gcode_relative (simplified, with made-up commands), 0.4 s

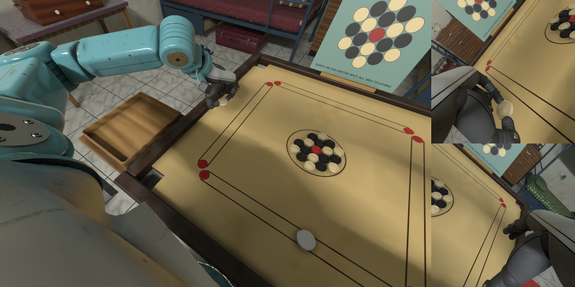R 526 -211 870, 0 0 -100, 100 0 0, 96, tips 15 -12 123, 21 106 124, 4 106 125. L 534 307 790, 0 0 -100, -99 15 0, 14, tips 17 -26 107, 18 -66 108, 6 -44 65. Camera 222 49 1143, 44 40 -81, 67 -74 0

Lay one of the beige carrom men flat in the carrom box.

T2 G91 G1 X-47.2 Y74.3 Z3.5 A0.1 B0.2 C6.7 S10.4
